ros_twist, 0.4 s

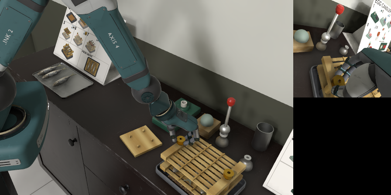R 545 -7 962, -2 15 -99, 96 -26 -5, 18, tips 14 30 124, 24 63 125, 5 63 124. Base. Camera 343 -625 1597, 12 79 -60, 99 -15 1

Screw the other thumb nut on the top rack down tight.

twist: {linear: {x: 0.000, y: -0.002, z: 0.000}, angular: {x: 0.21, y: -0.08, z: -0.32}}
gripper: {position: 0.004}
thumb: {thumb_x: 0.000, thumb_y: 0.000, thumb_z: 0.000}
index: {index_x: 0.000, index_y: 0.000, index_z: 0.000}
middle: {middle_x: 0.000, middle_y: 0.000, middle_z: 0.000}
cmd_vel: {linear: {x: 0.000, y: 0.000}, angular: {z: 0.000}}
